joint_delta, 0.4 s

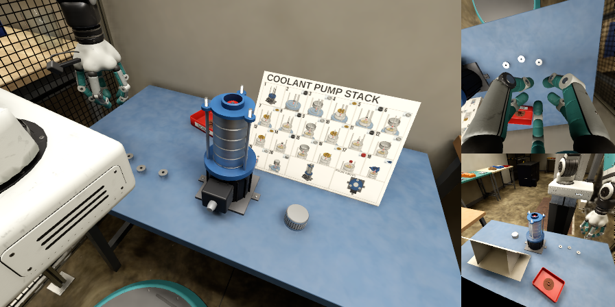R joints -36 26 124 0 30 6, 403 253 230, 0 -1 -100, 86 51 -1, 36, tips 0 -26 146, 25 -8 147, 15 21 146, -15 21 146, -25 -8 147. Torso joints 804. Base. Camera 34 -304 584, 66 33 -68, 48 -88 3

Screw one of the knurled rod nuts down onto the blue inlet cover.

R499645469505382497501t500500500i500500500m500500500r500500500l500500500 B500500500
